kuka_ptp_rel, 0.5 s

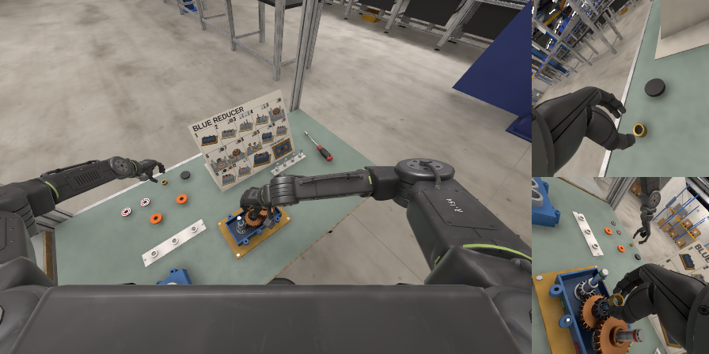R joints 65 29 -100 116 39 -49 35, 370 49 985, 0 0 -100, 41 91 0, 18, tips 13 24 104, 20 54 105, 5 54 105, -9 36 47, -18 35 42. L joints 64 60 -102 61 114 -17 -25, 557 464 915, 0 0 -100, -99 16 0, 36, tips 12 -15 105, 20 -64 105, 6 -64 105, -8 -33 56, -18 -33 50. Torso joints 890. Base. Head 0 56. Camera 125 2 1548, 56 0 -83, 0 -100 0

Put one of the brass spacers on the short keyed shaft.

R: PTP_REL {A1 -1.11, A2 -0.36, A3 -0.49, A4 -1.34, A5 -1.05, A6 0.51, A7 -0.31}
R: GRIP(2.9)
L: GRIP(36.1)
